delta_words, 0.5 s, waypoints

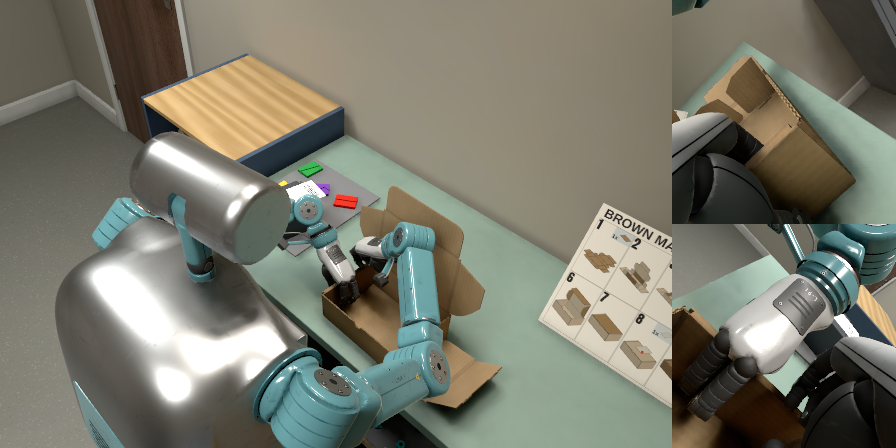R 72 1067 1005, 1 100 8, -64 -6 76, 19, tips 17 23 107, 16 71 110, 6 43 75. L 7 1120 980, 7 99 -8, -65 11 75, 7, tips 15 -34 124, 21 -55 125, 4 -56 123. Base. Camera 1146, 0 67 74, 100 0 0

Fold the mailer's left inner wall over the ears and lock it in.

R right 4 down 24 near 7 tipnear 3 tipright 2 open 2t500500500i499505500m500500500 L down 1 tipaway 0 open 8t500504500i500496500m500497500 B500500500
